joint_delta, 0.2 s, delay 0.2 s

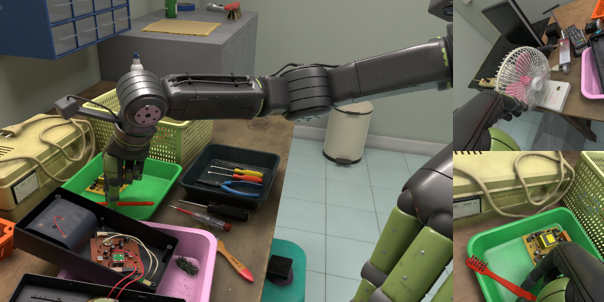R joints 57 45 -37 54 31 -89 99, 585 -537 29, 26 21 -94, -15 -96 -25, 0, tips 15 35 124, 16 56 126, 6 44 69, -10 40 61, -21 39 55. L joints 107 12 -89 93 -110 88 -99, 511 -37 243, 0 0 -100, -100 0 0, 96, tips 15 12 123, 21 -106 124, 4 -106 125, -13 -107 122, -28 -104 102. Torso joints 305. Camera 715 37 437, -48 -74 -47, -85 53 4

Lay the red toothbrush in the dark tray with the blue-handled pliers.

R505501501502500494498499t501512496i502488496m500500496r500501496l500501497
